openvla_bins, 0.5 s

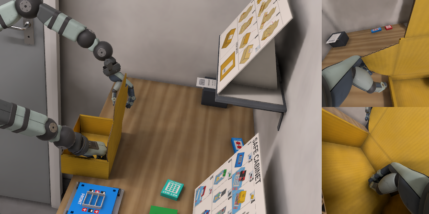R -215 180 1553, -4 68 73, 93 -24 27, 0, tips 12 34 102, 18 41 105, 4 39 103, -10 39 100. L -140 -11 1656, -15 99 -2, -89 -14 -44, 40, tips 12 -13 104, 17 -65 105, 3 -65 105, -10 -66 102. Base. Camera 1812, 10 -83 -54

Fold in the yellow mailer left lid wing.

128 128 128 128 128 128 0 128 128 128 128 128 128 128 128 128 128 128 128 89 132 123 146 169 105 127 128 128 128 128 128 128 128 128 128 128 128 128 128 128 128
